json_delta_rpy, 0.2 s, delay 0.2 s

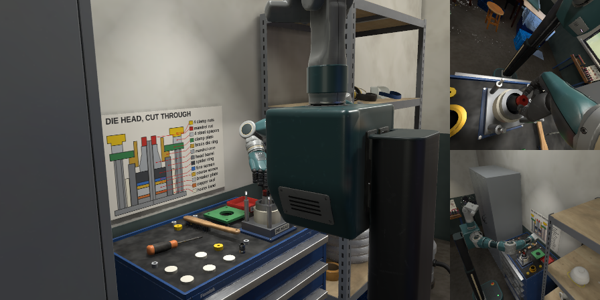R 462 -333 147, 0 0 -100, -85 52 0, 10, tips 15 29 124, 15 64 125, 6 44 69, -10 40 61, -21 39 56. Base. Camera -296 634 496, 69 -70 -16, -72 -70 -4

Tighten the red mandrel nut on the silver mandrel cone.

{"arm": {"rotation": {"roll": -0.2, "pitch": 0.0, "yaw": -22.4}, "grip": 0.00, "ring": {"ring_x": 0.0, "ring_y": 1.0, "ring_z": -1.6}, "little": {"little_x": -0.6, "little_y": -0.2, "little_z": -1.5}}}
